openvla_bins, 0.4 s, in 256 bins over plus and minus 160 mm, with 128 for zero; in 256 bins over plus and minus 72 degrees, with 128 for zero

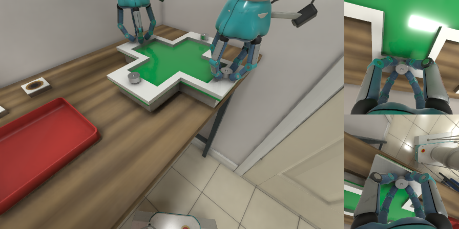R 117 -95 310, 0 65 76, -83 42 -36, 28, tips 0 -21 122, 20 0 122, 0 20 122, -21 0 123. L -98 -232 426, 0 65 76, 30 72 -62, 28, tips 0 21 121, 21 0 122, 0 -20 122, -20 0 122. Base. Head 5 49. Camera 242, 0 -65 -76

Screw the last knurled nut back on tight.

128 128 128 128 92 86 69 128 127 129 131 128 129 128 131 129 126 128 128 128 128 128 128 92 86 71 128 130 129 129 128 128 128 126 129 127 128 128 128 128 128 128 128
